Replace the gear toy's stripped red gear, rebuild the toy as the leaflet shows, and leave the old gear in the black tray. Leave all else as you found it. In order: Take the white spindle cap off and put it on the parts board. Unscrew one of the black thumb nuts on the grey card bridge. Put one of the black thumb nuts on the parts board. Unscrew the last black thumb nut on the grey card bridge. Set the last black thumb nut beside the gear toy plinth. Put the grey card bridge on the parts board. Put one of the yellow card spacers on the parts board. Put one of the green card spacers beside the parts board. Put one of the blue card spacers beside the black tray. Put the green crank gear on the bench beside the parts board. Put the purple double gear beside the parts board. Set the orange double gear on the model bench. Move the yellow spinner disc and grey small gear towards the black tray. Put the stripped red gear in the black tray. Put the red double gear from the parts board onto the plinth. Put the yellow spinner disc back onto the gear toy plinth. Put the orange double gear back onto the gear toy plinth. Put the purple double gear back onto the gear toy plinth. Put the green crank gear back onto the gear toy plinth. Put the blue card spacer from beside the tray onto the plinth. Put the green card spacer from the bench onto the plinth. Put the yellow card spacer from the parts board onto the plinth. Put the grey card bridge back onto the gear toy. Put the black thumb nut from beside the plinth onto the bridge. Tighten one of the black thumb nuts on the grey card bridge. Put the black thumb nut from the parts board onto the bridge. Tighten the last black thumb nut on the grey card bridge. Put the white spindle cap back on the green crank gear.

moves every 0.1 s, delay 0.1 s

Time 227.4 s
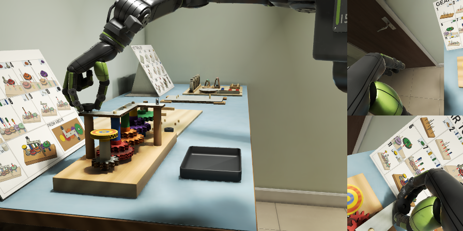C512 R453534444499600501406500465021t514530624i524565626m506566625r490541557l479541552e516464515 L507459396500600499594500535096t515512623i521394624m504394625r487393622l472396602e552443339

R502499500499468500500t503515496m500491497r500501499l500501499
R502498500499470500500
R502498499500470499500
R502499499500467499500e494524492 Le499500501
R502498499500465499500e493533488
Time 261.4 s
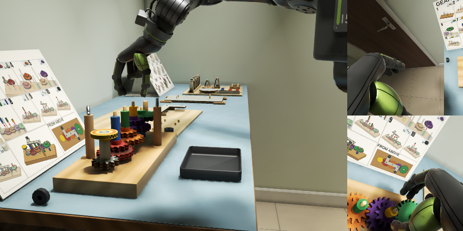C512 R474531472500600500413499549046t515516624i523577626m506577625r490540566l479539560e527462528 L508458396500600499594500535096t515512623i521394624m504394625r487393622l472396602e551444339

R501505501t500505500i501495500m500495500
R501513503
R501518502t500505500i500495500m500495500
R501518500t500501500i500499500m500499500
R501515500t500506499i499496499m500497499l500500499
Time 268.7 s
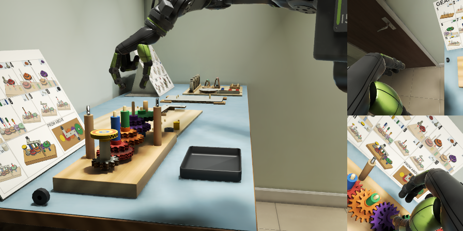C512 R472526462500600501400500502032t514523624i523571626m507570626r490540566l479539559e530463531 L508458396500600499594500535096t515512623i521394624m504394625r487393622l472396602e551444339

R495512481499496500500
R499509492500497500500
hold
hold
hold
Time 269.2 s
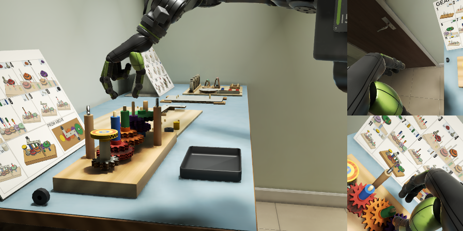C512 R471530457500600500400500498032t514523624i523571626m507570626r490540566l479539559e526463527 L508458396500600499594500535096t515512623i521394624m504394625r487393622l472396602e551444340

R502506499
R502515499
R501520500
R501520501
R502517501
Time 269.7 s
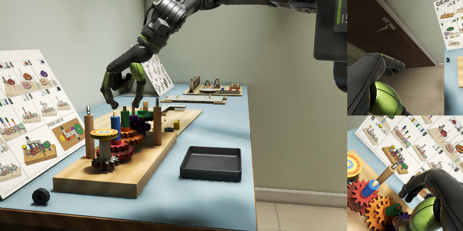C512 R471537457500600501400500498032t514523624i523571626m507570626r490540566l479539559e525465526 L507459396500600499594500535096t515512623i521394624m504394625r487393622l472396602e551444339

R502512501
R502506500
hold
hold
hold
R501499498t501512500i500488500m500489500
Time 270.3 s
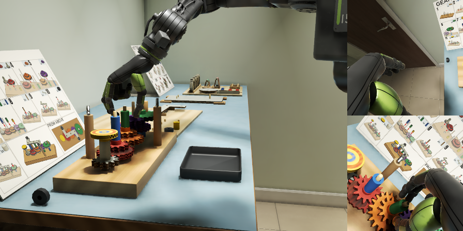C512 R471542457500600500400500498032t514523624i523571626m507570626r490540566l479539559e524467526 L508458396500600499594500535096t515512623i521394624m504394625r487393622l472396602e551444339

R501499497t501504499i500497499m500497499
Rt500503500i500495499m500496499
Rt500503500i500495500m500495500
Rt500502500i500496500m500496500
R501497499t500504500i500496500m500496500
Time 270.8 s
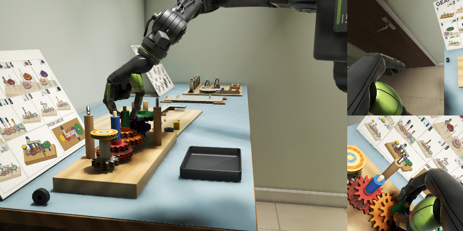C512 R471542457500600500400500498016t515531624i524561626m507561626r490540566l479539559e524467525 L507459396500600499594500535096t515512623i521394624m504394625r487393622l472396602e551444339

R501491499t500501500m500499500
R501483499t500506499i499495499m499496499r500500499
R502476500t501512496i499493497m499494497r500500497l500500497e504489504
R503471500t502514495i499493497m499493496
R502470501m500494497r500500497
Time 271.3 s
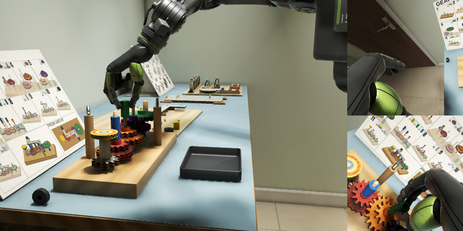C512 R471534457500600500400500498013t515532624i524560625m506560625r490540564l479540557e525465526 L508458396500600499594500535096t515512623i521394624m504394625r487393622l472396602e551444339

R500473506500500500500t501513496i499492498m500493498r500500497l501501498
R493483520l501501498
R487495536r500500497l501501498
R485505545l500500498
R485512548500499500500r500501497l500500498
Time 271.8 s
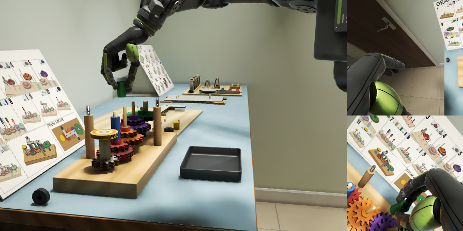C512 R466526471500600500400500498012t515532624i525559626m506559625r490540559l479541554e535465535 L508459396500600499594500535096t515512623i521394624m504394625r487393622l472396602e551444339

R485517548
R485520547l500501498
R486522545
R488524544500499501500r500501499
R489526544
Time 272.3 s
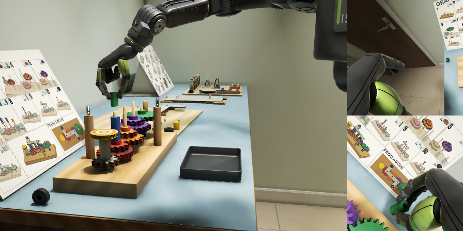C512 R458537494500600500400500496012t515533624i525559626m506559625r490541557l478541551e543469540 L508458396500600499594500535096t515512623i521394624m504394625r487393622l472396602e551444339

R490529542
R489533538r499501499
R489535532
R492532521
R496528511
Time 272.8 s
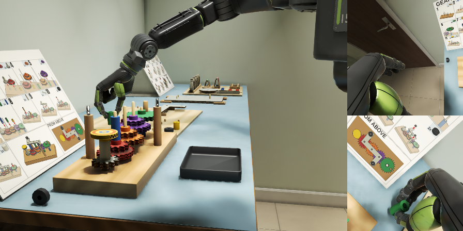C512 R452557516500600500400500496011t515533624i525559626m506559625r490542556l478542551e541472539 L507459396500600499594500535096t515512623i521394624m504394625r487393622l472396602e551444339

R500521504
R502513501
R502505500
hold
hold
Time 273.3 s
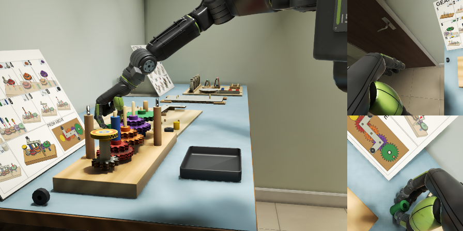C512 R451564518500600500400500496011t515533624i525559626m506558625r490542556l478542551e538474537 L508458396500600499594500535096t515512623i521394624m504394625r487393622l472396602e551444339

Ri497491497r500501500
Rt501510498i498494498m500496498
R501499499t500503499i500498499m500499499r500500499
Rt500499500i501501500m500501500r500499500
Rt500497500i500503500m500503500
Rt500496500i500505500m500505500
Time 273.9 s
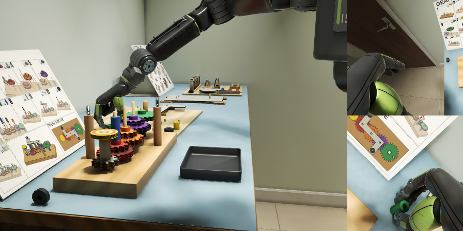C512 R451564518500600500400500496014t515531624i525560625m506559625r490542556l478542551e538474537 L508458396500600499594500535096t515512623i521394624m504394625r487393622l472396602e551444339

R502499499t500490500i500511500m500512500r500499504l500500503
Rt500494500i499508500m500509500l500499503
Rt500497500r500499507l501498506
Rl500499503
Rr500500504l500500503
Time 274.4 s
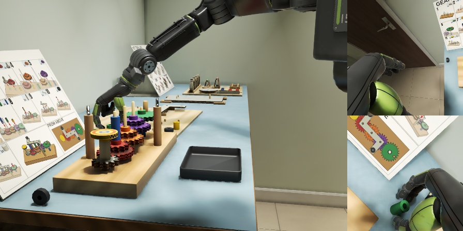C512 R451564518500600500400500496033t515523624i524570626m506570625r490541561l478540555e538474537 L508459396500600499594500535096t515512623i521394624m504394625r487393622l472396602e551444339

R501497499r500500502l500500502
R502489499r500500502
R503481498500498500500
R503478495500489500500l501500501
R502478492500480500500
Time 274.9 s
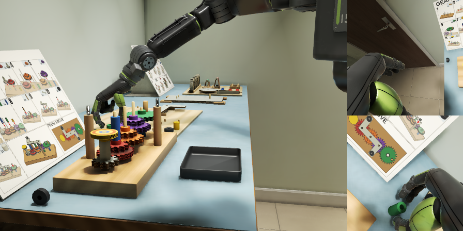C512 R452560517500600500400500492033t515523624i524571625m506571625r490541566l478540559e540472539 L507459396500600499594500535096t515512623i521394624m504394625r487393622l472396602e551444339

R502478486500474500500l500499501
R506478476500468500500
R509478468500465500500
R511477462500465501500
R511477456500465500500
